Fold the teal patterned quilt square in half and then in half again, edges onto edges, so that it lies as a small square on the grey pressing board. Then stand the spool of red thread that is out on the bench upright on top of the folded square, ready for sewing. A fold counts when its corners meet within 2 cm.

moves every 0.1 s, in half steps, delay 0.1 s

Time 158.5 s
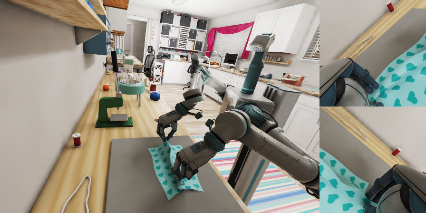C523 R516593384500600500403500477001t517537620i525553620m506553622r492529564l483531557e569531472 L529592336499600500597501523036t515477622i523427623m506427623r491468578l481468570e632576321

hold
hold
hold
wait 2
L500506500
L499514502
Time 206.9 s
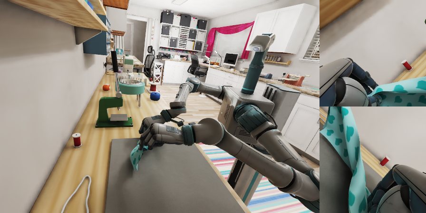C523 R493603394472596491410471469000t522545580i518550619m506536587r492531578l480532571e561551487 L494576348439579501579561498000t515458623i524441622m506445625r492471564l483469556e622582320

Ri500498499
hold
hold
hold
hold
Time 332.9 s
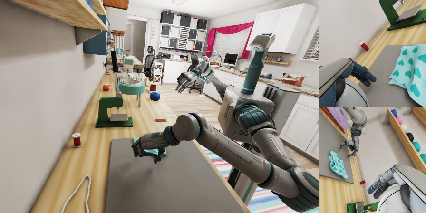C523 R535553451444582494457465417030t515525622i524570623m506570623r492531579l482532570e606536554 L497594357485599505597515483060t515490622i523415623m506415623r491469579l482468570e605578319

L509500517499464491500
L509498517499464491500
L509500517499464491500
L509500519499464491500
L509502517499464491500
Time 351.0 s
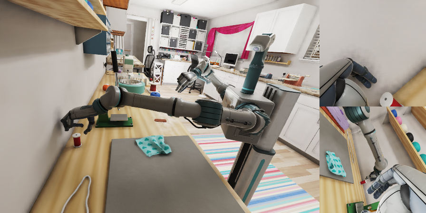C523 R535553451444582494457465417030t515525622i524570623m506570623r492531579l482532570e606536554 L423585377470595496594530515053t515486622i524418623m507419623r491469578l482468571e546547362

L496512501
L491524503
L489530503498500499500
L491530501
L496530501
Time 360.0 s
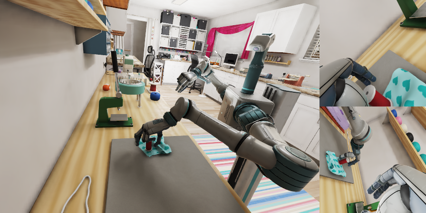C523 R535553451444582494457465417030t515525622i524570623m506570623r492531579l482532570e606536554 L496594377484599495597517515063t515491622i524414623m506413623r491469578l482468570e590562320

L506498502
L508496502
L506494502
L504494499
L504496499
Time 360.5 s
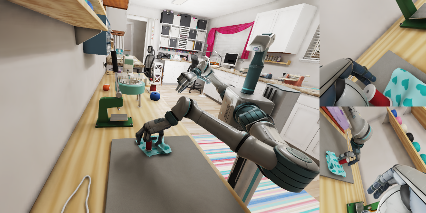C523 R535553451444582494457465417030t515525622i524570623m506570623r492531579l482532570e606536554 L497593377484598495597517515063t515491622i524414623m506413623r491469579l482468570e590562320

L504498501
L502498501
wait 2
L500500500
hold
L500496500
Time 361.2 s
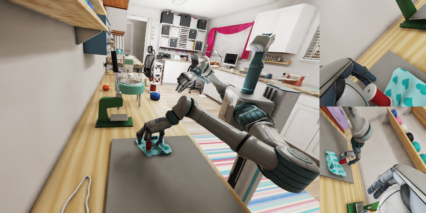C523 R535553451444582494457465417030t515525622i524570623m506570623r492531579l482532570e606536554 L498593377484599495597517515063t515491622i524414623m506413623r491469579l482468570e591562320

L500478500
L500456500
L500438500
L501428498500502500500
L501428482500508500500
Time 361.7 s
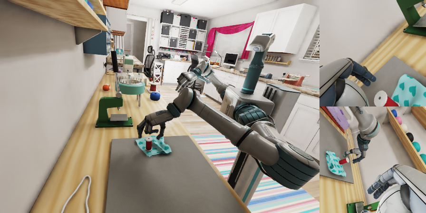C523 R535553451444582494457465417030t515525622i524570623m506570623r492531579l482532570e606536554 L498580377483598495597517515063t515491622i524414623m506413623r491469579l482468570e589559320

L504436459501514498500
L506452439502520499500
L506464431502524499500
L507470429502526499500
L506472433502526499500
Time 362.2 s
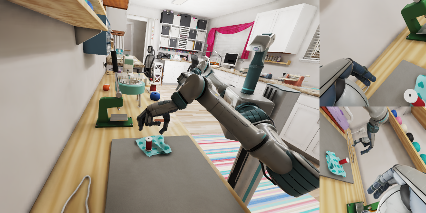C523 R535553451444582494457465417030t515525622i524570623m506570623r492531579l482532570e606536554 L499568363484599499599516499063t515491622i524414623m506413623r491469579l482468570e594565319

L506478445502520499500
L504484459501514498500
L502492480
L500498494500502500500
hold
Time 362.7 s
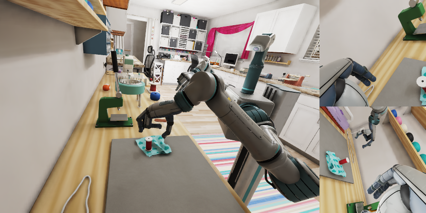C523 R535553451444582494457465417030t515525622i524570623m506570623r492531579l482532570e606536554 L500564353485599502598515485063t515491622i524414623m506413623r491469579l482468570e597570319

hold
hold
hold
hold
hold
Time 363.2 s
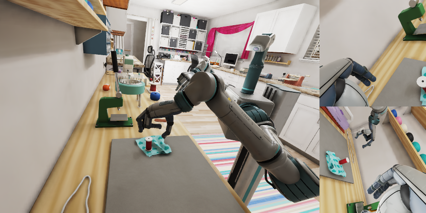C523 R535553451444582494457465417030t515525622i524570623m506570623r492531579l482532570e606536554 L500564353485599502598516485063t515491622i524414623m506413623r491469579l482468570e597570319

hold
hold
hold
hold
hold
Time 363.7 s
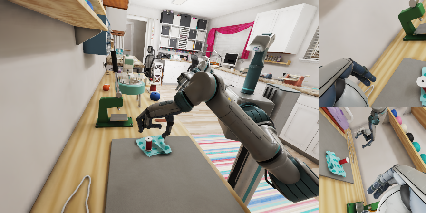C523 R535553451444582494457465417030t515525622i524570623m506570623r492531579l482532570e606536554 L500564353485599502598516485063t515491622i524414623m506413623r491469579l482468570e597570319

done
